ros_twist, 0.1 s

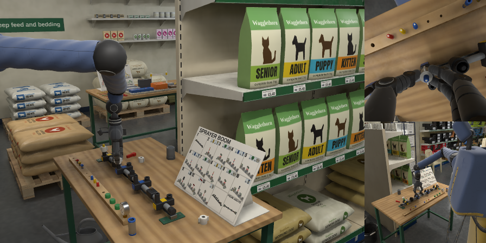R 471 -637 954, 0 1 -100, 93 37 0, 16, tips 0 -21 176, 15 16 177, -15 20 178. Base. Camera -946 -1317 1584, 93 23 -28, 24 -97 -1

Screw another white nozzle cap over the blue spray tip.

twist: {linear: {x: -0.003, y: -0.004, z: -0.001}, angular: {x: -0.08, y: 0.01, z: -0.57}}
gripper: {position: 0.001}
thumb: {thumb_x: 0.000, thumb_y: 0.000, thumb_z: 0.000}
index: {index_x: 0.000, index_y: 0.014, index_z: 0.005}
middle: {middle_x: 0.000, middle_y: 0.000, middle_z: 0.000}
cmd_vel: {linear: {x: 0.000, y: 0.000}, angular: {z: 0.00}}
